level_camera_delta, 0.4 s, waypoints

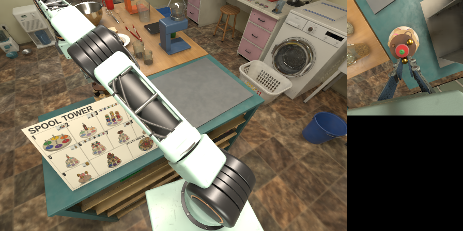R -376 476 557, 0 100 0, 33 0 -94, 18. Base. Head -18 54. Camera 697, 0 81 58, 100 0 0

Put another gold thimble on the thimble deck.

R500504500500500500497 B500500500
